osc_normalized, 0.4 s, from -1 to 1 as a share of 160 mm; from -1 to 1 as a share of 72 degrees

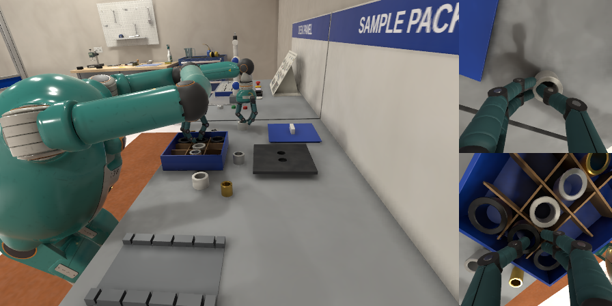R 416 94 904, -3 -2 -100, -86 -50 4, 17, tips 0 -18 145, 12 16 146, -12 16 147. L 655 267 888, 0 0 -100, -100 -8 0, 0, tips 0 9 145, 12 -6 146, -12 -8 146. Base. Camera 412 -782 1247, 13 89 -43, 98 -17 -5

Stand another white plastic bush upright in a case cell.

[0.027, 0.026, 0.045, 0.000, 0.000, 0.000, 0.73, 0.000, 0.000, 0.000, 0.000, 0.000, 0.000, 0.000, 0.000, 0.000, 0.000, -0.001, 0.012, 0.000, 0.000, 0.000, 1.00, 0.000, 0.000, 0.000, 0.000, 0.000, 0.000, 0.000, 0.000, 0.000, 0.000, 0.000, 0.000]
